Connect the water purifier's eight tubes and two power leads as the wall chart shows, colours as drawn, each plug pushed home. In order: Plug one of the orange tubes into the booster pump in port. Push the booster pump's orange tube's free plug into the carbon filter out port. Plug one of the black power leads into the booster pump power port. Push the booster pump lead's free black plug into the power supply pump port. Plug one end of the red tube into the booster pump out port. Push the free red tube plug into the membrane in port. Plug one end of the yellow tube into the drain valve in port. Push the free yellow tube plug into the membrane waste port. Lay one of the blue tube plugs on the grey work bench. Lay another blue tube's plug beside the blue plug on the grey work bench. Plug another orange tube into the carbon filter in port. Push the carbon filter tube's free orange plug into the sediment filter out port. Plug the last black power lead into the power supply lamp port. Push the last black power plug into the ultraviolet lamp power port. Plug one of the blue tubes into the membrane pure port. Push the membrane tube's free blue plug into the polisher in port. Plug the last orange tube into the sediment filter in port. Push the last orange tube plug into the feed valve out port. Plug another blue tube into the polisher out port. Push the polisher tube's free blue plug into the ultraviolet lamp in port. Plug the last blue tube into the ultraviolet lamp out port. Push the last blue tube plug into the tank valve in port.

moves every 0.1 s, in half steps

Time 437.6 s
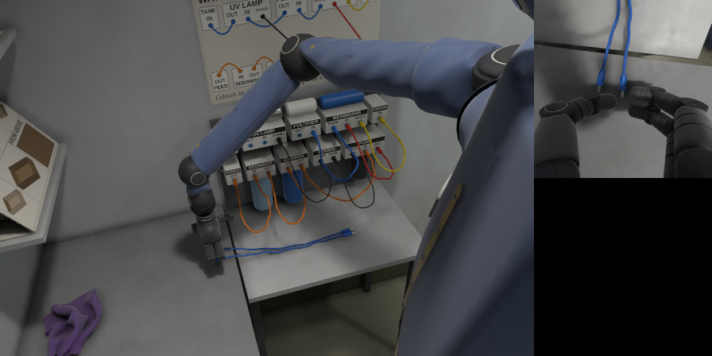C537 R433772503497599511528511405017t500480659i515520660m485519660e516615517

R524548509
R521546508
R514538503
R504522502
R502512499
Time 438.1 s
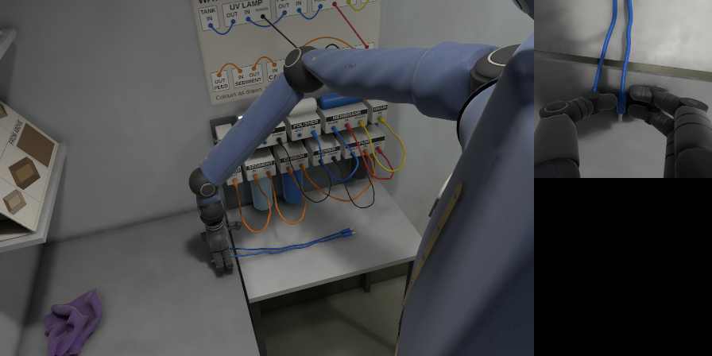C537 R437783505497599511528511405017t500480659i515520660m485519660e517623516

R501504497
R501502497
Rt500505500i500495500m500495500
hold
hold
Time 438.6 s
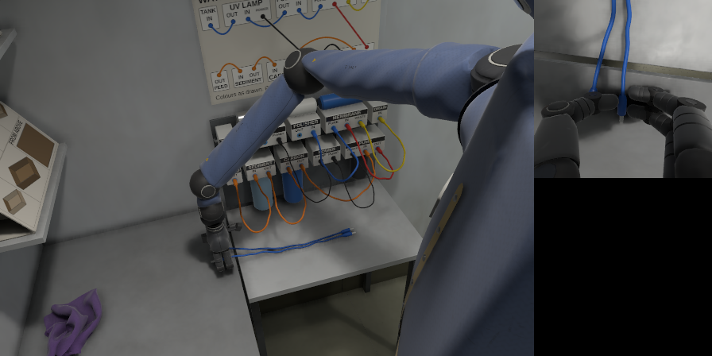C537 R437784505497599511528512405010t500483658i515516660m485516660e517623515

Rt500498500i500496500m500499500
Ri500496501m500501501
R502500499t500498500i500496501
Ri500496501
R500502500i500495500
